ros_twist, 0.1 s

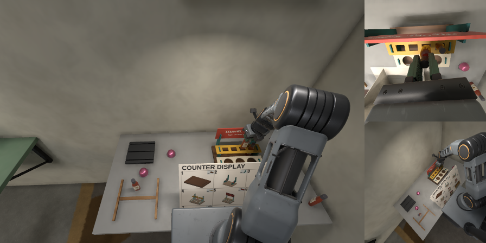R 497 -191 974, 24 4 -97, 14 -99 0, 18. Base. Camera 19 164 1620, 68 -2 -73, -3 -100 0

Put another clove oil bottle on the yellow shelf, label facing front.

twist: {linear: {x: 0.001, y: 0.000, z: -0.021}, angular: {x: 0.00, y: 0.00, z: 0.00}}
gripper: {position: 0.000}
cmd_vel: {linear: {x: 0.000, y: 0.000}, angular: {z: 0.00}}
